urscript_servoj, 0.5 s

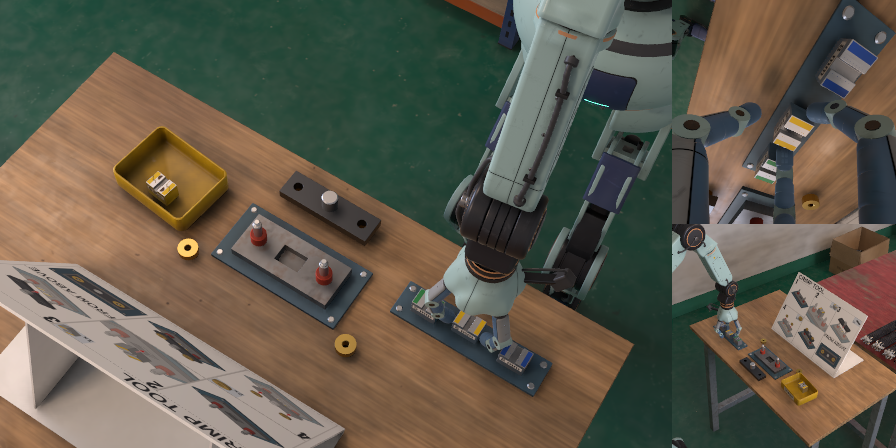R joints -6 41 107 -2 24 8, 454 47 33, 0 0 -100, 100 -2 0, 47, tips 0 -32 146, 28 16 146, -26 16 146. Torso joints 280. Base. Camera 996 180 1191, -42 -26 -87, -54 84 1
servoj([-0.0968, 0.7160, 1.8745, -0.0296, 0.4210, 0.1471])
rq_move(170)
set_thumb([0.000, -0.032, 0.146])
set_index([0.028, 0.016, 0.146])
set_middle([-0.026, 0.016, 0.146])
set_torso([0.280])
set_base([0.000, 0.000, 0.0000])

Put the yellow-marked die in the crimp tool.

servoj([-0.0958, 0.7166, 1.8738, -0.0263, 0.4213, 0.1440])
rq_move(184)
set_thumb([0.000, -0.024, 0.146])
set_index([0.026, 0.015, 0.146])
set_middle([-0.024, 0.014, 0.146])
set_base([0.000, 0.000, -0.0001])
